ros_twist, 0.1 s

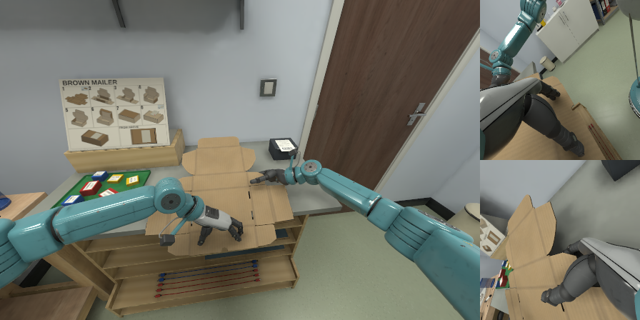R 629 -113 938, -14 98 -12, 82 5 -57, 70, tips 15 5 125, 21 90 126, 4 90 125. L 443 15 875, 0 0 -100, -3 100 0, 96, tips 15 12 123, 21 -105 125, 4 -107 125. Base. Head -7 34. Camera 168 -11 1350, 82 -11 -56, -13 -99 0

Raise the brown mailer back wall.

right_twist: {linear: {x: 0.002, y: 0.055, z: -0.002}, angular: {x: 0.00, y: 0.00, z: 0.00}}
right_gripper: {position: 0.071}
right_thumb: {thumb_x: 0.000, thumb_y: 0.000, thumb_z: 0.000}
right_index: {index_x: 0.000, index_y: 0.000, index_z: 0.000}
right_middle: {middle_x: 0.000, middle_y: 0.000, middle_z: 0.000}
left_twist: {linear: {x: 0.004, y: 0.003, z: 0.071}, angular: {x: 0.00, y: 0.00, z: 0.00}}
left_gripper: {position: 0.096}
left_thumb: {thumb_x: 0.000, thumb_y: 0.000, thumb_z: 0.000}
left_index: {index_x: 0.000, index_y: 0.000, index_z: 0.000}
left_middle: {middle_x: 0.000, middle_y: 0.000, middle_z: 0.000}
cmd_vel: {linear: {x: 0.000, y: 0.000}, angular: {z: 0.00}}
head: {pan: 0.00, tilt: 0.00}
